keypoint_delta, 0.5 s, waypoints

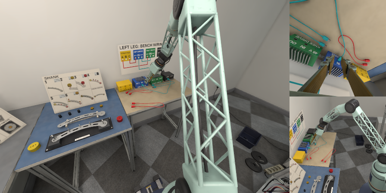R 31 509 980, -39 85 34, -64 1 -77, 31. Base. Camera 614, 0 59 81, 100 0 0

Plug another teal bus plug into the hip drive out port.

R600494566440498442494497428 B500500500
